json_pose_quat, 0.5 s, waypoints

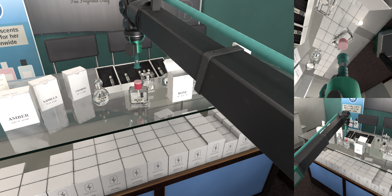R 611 758 1066, 0 0 -100, 0 -100 0, 40. Camera 42 431 1325, 77 40 -50, 44 -90 -4
{"arm": {"position": [0.611, 0.758, 1.066], "rotation": [0.001, 1.000, 0.000, -0.001], "gripper": 0.040}}

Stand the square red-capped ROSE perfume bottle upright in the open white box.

{"arm": {"position": [0.612, 0.758, 1.017], "rotation": [0.000, 1.000, 0.000, 0.000]}}
